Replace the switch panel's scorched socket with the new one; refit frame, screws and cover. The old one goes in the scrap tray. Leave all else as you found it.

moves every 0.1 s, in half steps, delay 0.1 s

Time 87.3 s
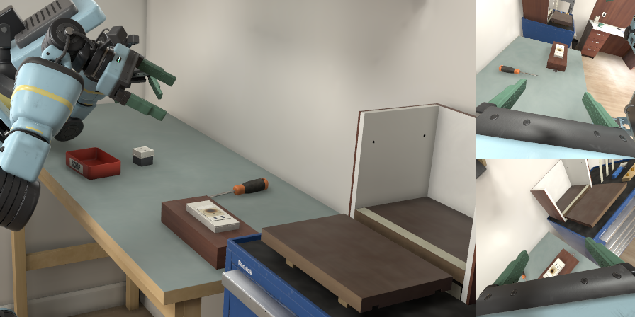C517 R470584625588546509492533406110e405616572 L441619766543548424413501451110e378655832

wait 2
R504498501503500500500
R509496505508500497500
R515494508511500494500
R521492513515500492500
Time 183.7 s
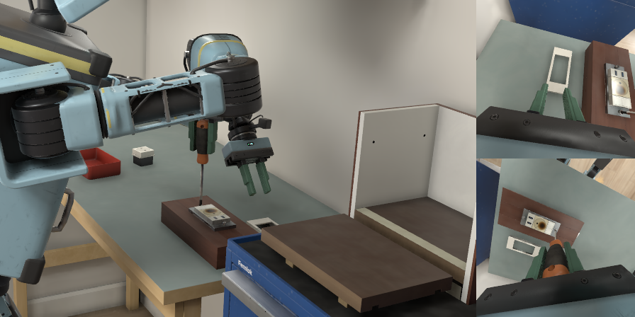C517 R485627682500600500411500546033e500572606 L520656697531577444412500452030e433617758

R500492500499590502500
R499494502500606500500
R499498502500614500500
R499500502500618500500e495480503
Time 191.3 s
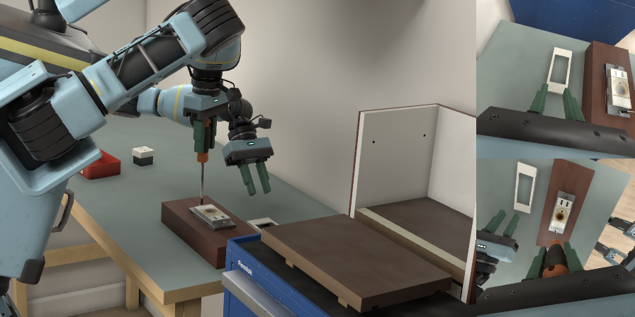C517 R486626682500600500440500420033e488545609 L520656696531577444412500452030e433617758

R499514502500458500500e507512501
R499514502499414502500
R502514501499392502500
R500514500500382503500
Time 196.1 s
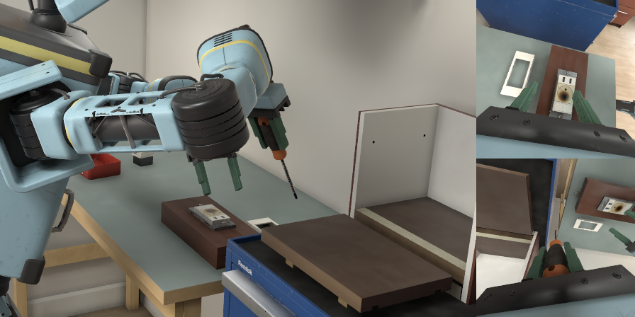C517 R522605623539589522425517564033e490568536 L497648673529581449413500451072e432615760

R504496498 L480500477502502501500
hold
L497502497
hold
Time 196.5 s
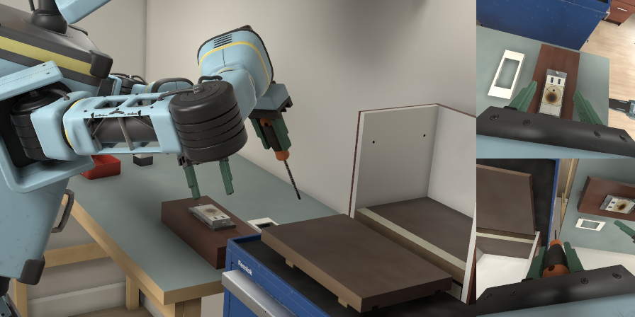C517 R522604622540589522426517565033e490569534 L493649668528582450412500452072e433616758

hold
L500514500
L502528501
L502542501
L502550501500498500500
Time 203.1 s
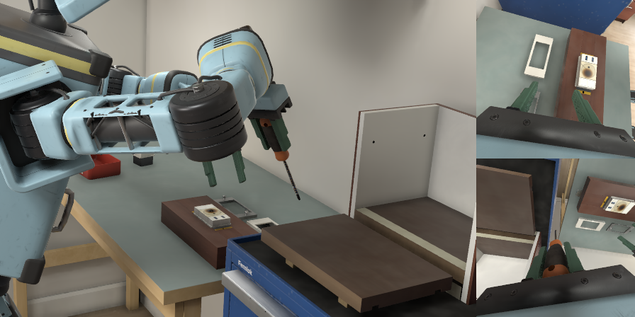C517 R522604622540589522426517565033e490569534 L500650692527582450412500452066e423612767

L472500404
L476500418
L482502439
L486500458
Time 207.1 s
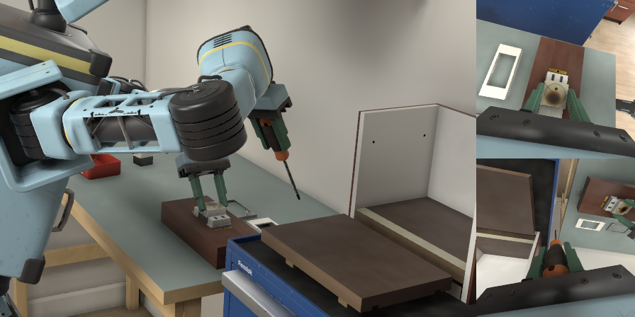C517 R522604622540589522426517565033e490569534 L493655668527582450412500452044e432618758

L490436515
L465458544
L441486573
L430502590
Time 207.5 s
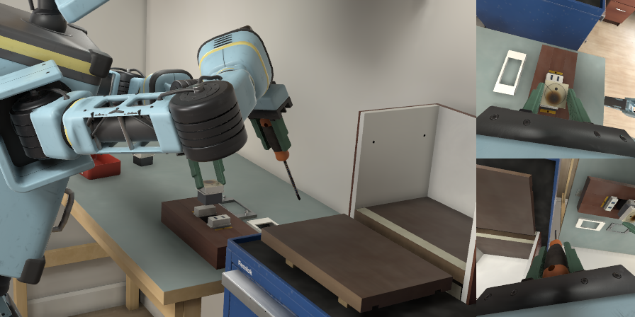C517 R522604622540589522426517565033e490569534 L490644673527582450412500452044e430613762

L427506593
L428508591
L431508591e380460546
L436506595e381452536
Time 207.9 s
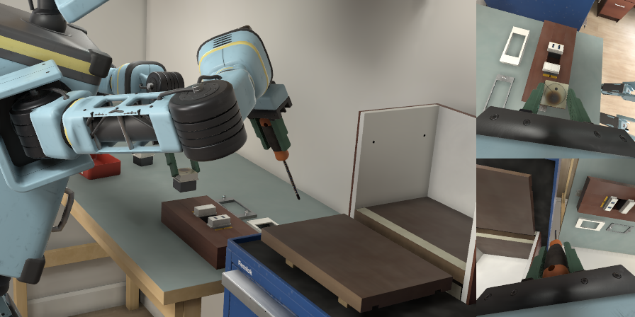C517 R522604622540589522426517565033e490569534 L474644693528582450412500452044e406609776

L439506598e381450524
L440508596e382448514
L434506594e387438502
L427508587
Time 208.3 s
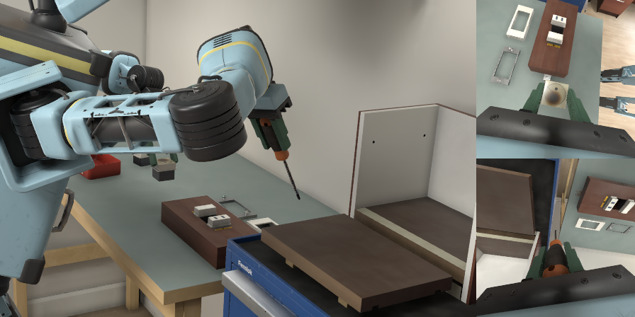C517 R522604622540589522426517565033e490569534 L461646714528582449412500452044e380598782

L422506583
L422506583
L427506587
L430508590
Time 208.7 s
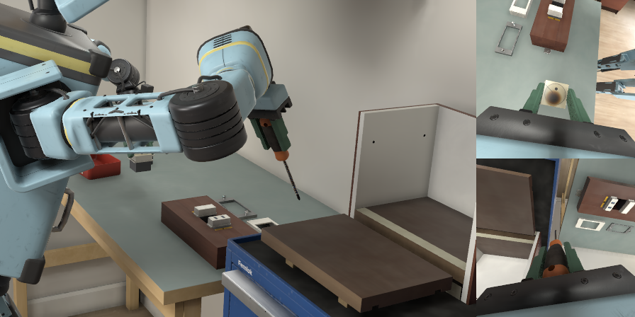C517 R522604622540589522426517565033e490569534 L445647733528582450412500452044e357582779

L431508591e441460470
L430508590e451472471
L430508590e457476473
L428506591e469482478
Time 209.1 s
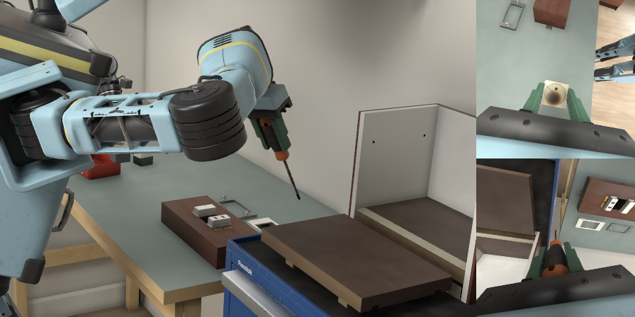C517 R522604622540589522426517565033e490569534 L430649752528582449412500452044e344573772

L431504591e475488483
L439506579
L449506567
L464506548
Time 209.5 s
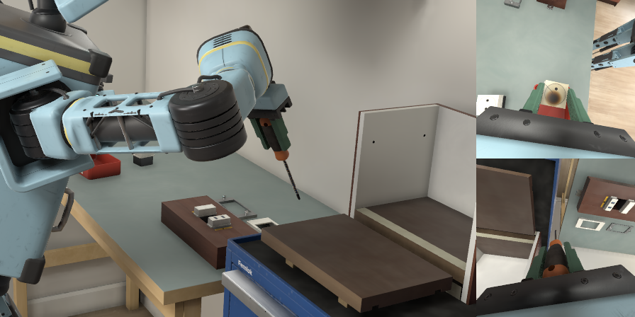C517 R522604622540589522426517565033e489568534 L415650771528582449412500452044e338570768

L478502528
L489500512
L496500505
hold
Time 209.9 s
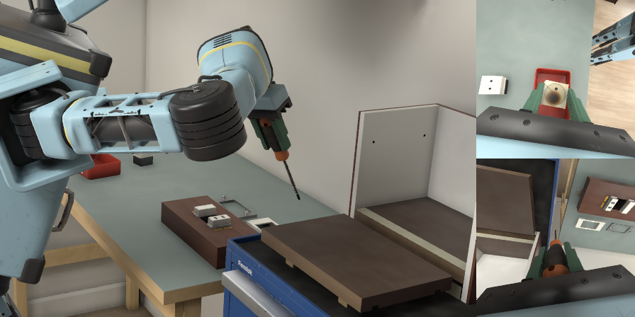C517 R522604622540589522426517565033e490569534 L409650779527582449412500452044e338570768

hold
L502512501
L502526504
L502542504
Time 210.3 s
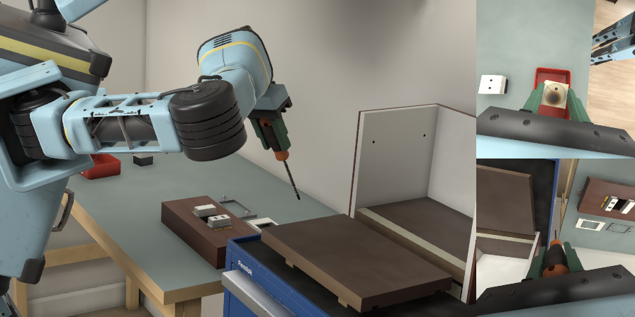C517 R522604622540589522426517565033e490568534 L409651779527582450412500452044e338570768

L502552504
L502548501
L499538502
L498526499
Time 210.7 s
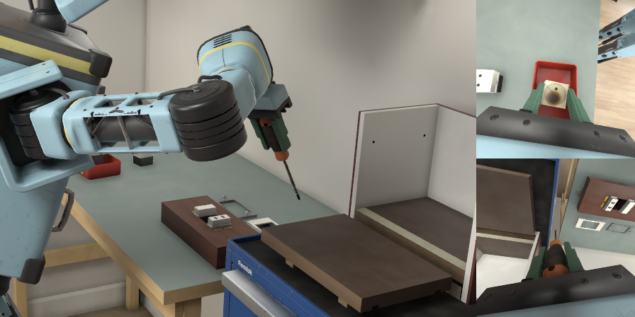C517 R522604622540589522426517565033e490569534 L410660780527582449412500452044e342573771

L500518500
L500510500
hold
hold
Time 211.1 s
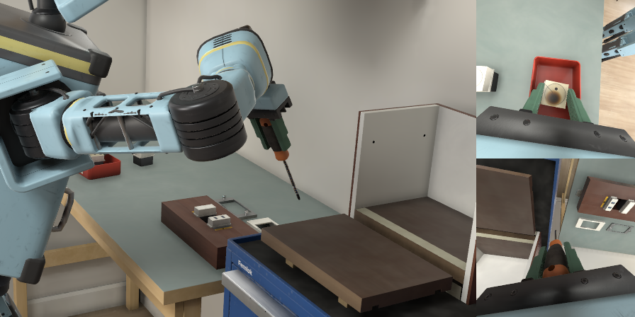C517 R522604622540589522426517565033e490568534 L410665780527582450412500452044e343575772

hold
L500500500
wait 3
L500500500500500500514
L500500500500500500510
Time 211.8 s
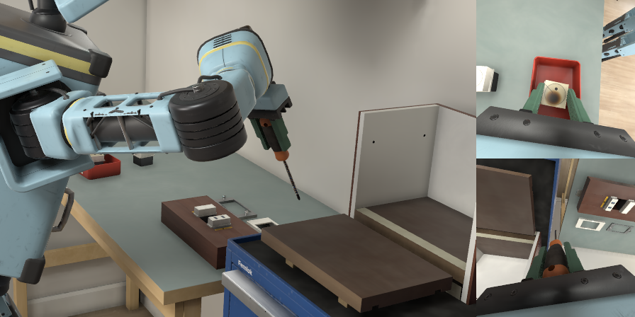C517 R522604622540589522426517565033e490569534 L410665780527582450412500452044e343574772

hold
hold
L500496500
L500484500
L502462501
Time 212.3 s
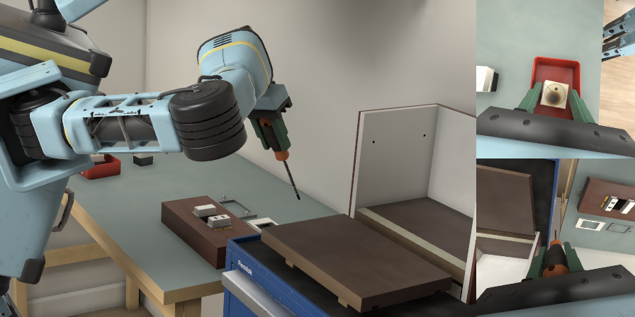C517 R522604622540589522426517565033e490569534 L410665780527582450412500452054e343574772

L505436504500498500500
L522428514500496500504
L559446536500490500500
L592470553500484500505
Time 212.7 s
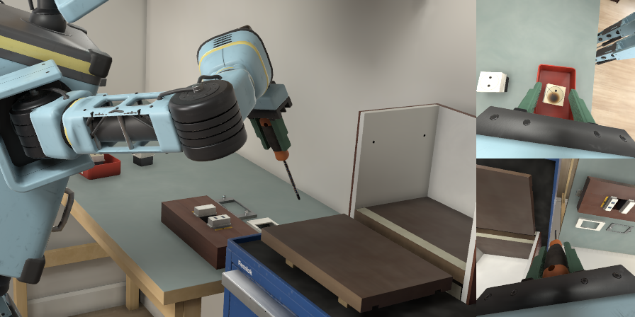C517 R522604622540589522426517565033e490568534 L412653781528582450413500451056e340571770

L603492561500482500500
L600506558500484500503
L589520551500484500500
L566528537500488500500
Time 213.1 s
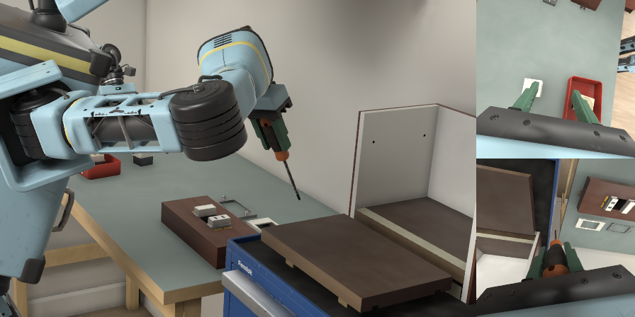C517 R522604622540589522426517565033e490569534 L432650793534582454419500441064e353580777

L537532522501494498500
L513528509501496498500
L503516503
hold
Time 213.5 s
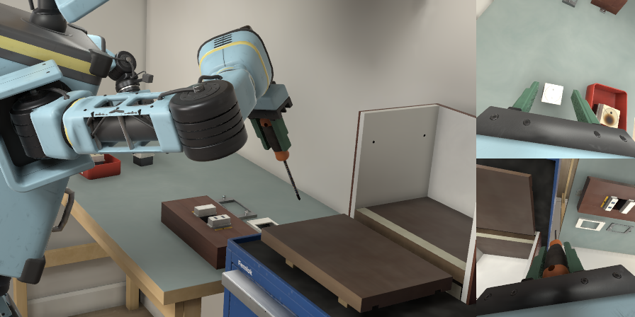C517 R522604622540589522426517565033e490569534 L442655798536582455423500436064e362587780

hold
L500512500
L500524500
L500536500
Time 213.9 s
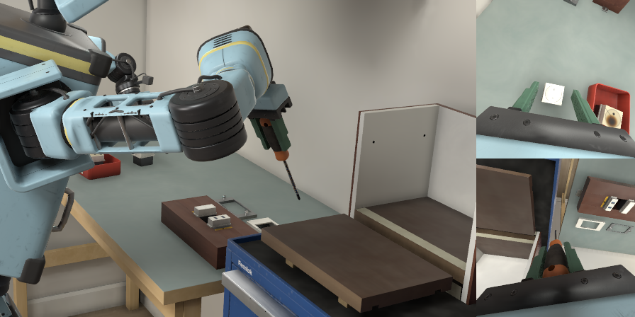C517 R522604622540589522426517565033e490568534 L442657798537582456423500436064e362587780

L502540501
L502536501
L500524500
L498512499
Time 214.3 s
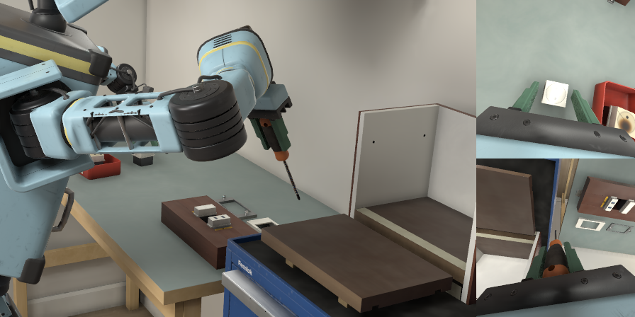C517 R522604622540589522426517565033e490569534 L442665799537582456423500436064e365590781

hold
L500500500
L500500500500500500460
L500500500500500500460
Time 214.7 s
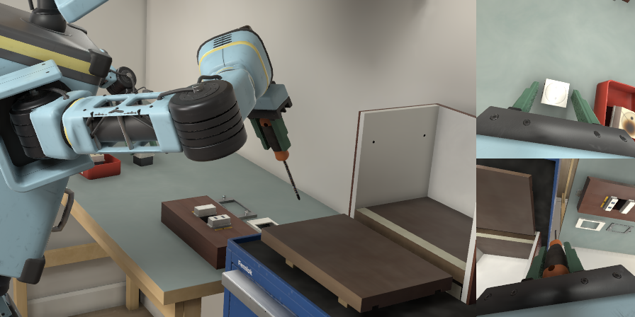C517 R522604622540589522426517565033e490569534 L442666798537582456423500436064e365590781

L500500500500500500460
L500500500500500500460
L500500500500500500490
L500500500500500500490
L500500500500500500490
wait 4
L501486498
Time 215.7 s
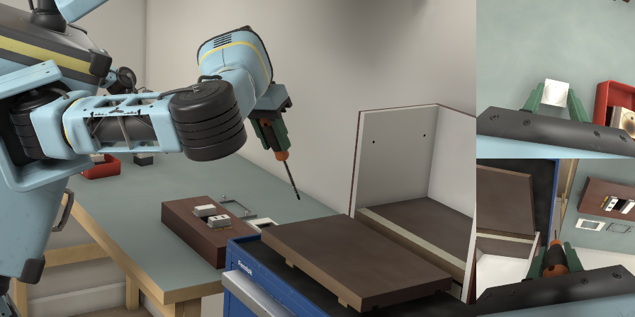C517 R522604622540589522426517565033e490569534 L442666799537582456423500436044e365590781

L501468498
L500444500
L500426497
L509416481500502500500
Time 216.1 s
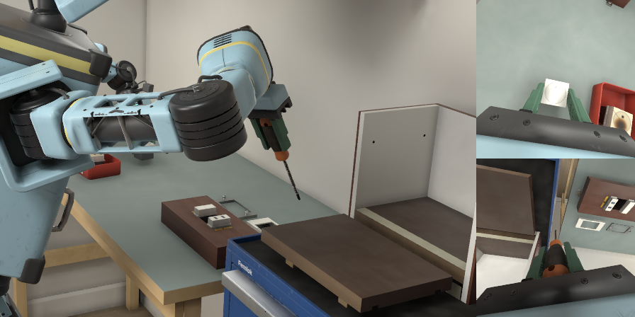C517 R522604622540589522426517565033e490569534 L442660798537582456423500436044e363588780

L517420459
L528450429500504500500
L537482405500504500500
L541498392497504500500
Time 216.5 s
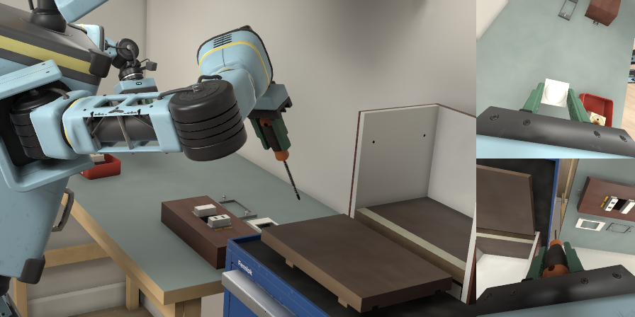C517 R522604622540589522426517565033e490568534 L446644790536582456422501437044e359583779

L541498392498504499500
L542500394498506499500
L544500392500506500500
L544500392500504500500
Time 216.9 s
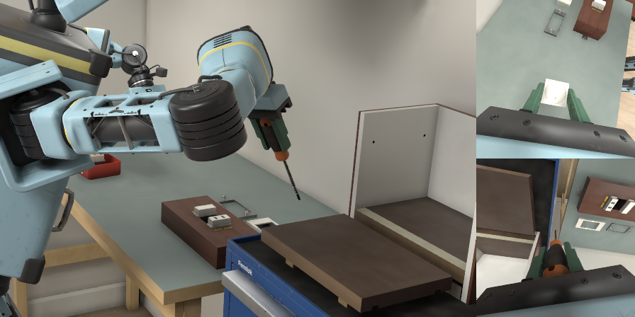C517 R522604622540589522426517565033e490568534 L454644766535582454420500440044e361584780

L544498392500504500500
L544498392498506499500e553530509
L542500391e563528507
L542500394500504500500
